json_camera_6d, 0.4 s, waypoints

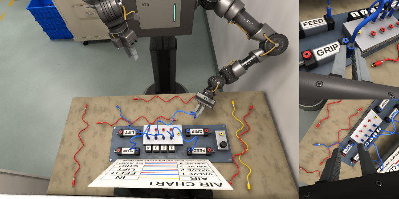R -74 -189 753, 30 57 76, 73 38 -57, 30. L 260 87 981, -48 86 16, -77 -50 39, 12. Base. Camera 1048, -11 -49 -87
{"right": {"position": [-0.074, -0.189, 0.753], "rotation": [0.613, -0.730, 0.301, 0.729, 0.377, -0.571], "gripper": 0.030}, "left": {"position": [0.260, 0.087, 0.981], "rotation": [-0.418, -0.067, -0.906, -0.773, -0.497, 0.393], "gripper": 0.012}, "base": [0.000, 0.000, 0.000]}

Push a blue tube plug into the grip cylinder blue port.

{"right": {"position": [-0.075, -0.188, 0.753], "rotation": [0.613, -0.730, 0.301, 0.729, 0.377, -0.571], "gripper": 0.030}, "left": {"position": [0.234, 0.136, 0.976], "rotation": [-0.281, -0.127, -0.951, -0.887, -0.343, 0.308], "gripper": 0.000}, "base": [0.000, 0.000, 0.000]}
